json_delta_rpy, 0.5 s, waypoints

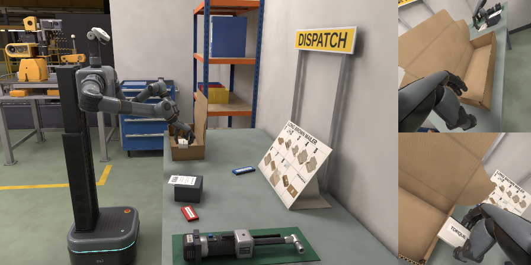R 563 -355 985, 0 6 -100, 100 -4 0, 51, tips 16 11 124, 26 78 125, 6 79 125, -13 42 56. L 485 137 998, 0 0 -100, -73 69 0, 57, tips 16 -10 124, 27 -84 125, 6 -84 125, -16 -84 121. Base. Camera 497 -1813 1522, 10 94 -31, 100 -10 1

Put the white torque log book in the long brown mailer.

{"right": {"position": {"x": 35.0, "y": 178.2, "z": 0.4}, "rotation": {"roll": -3.5, "pitch": -0.9, "yaw": 5.1}, "grip": 0.38, "thumb": {"thumb_x": 1.2, "thumb_y": 14.8, "thumb_z": -1.1}, "index": {"index_x": -1.0, "index_y": -7.5, "index_z": -0.8}, "middle": {"middle_x": 0.0, "middle_y": -6.5, "middle_z": -1.1}, "ring": {"ring_x": 0.0, "ring_y": 1.0, "ring_z": 0.0}}, "left": {"grip": 0.60, "thumb": {"thumb_x": 0.1, "thumb_y": 0.1, "thumb_z": 0.0}, "index": {"index_x": 0.5, "index_y": -0.5, "index_z": 0.0}, "middle": {"middle_x": 0.0, "middle_y": -0.4, "middle_z": 0.0}, "ring": {"ring_x": -0.3, "ring_y": 0.0, "ring_z": 0.1}}}
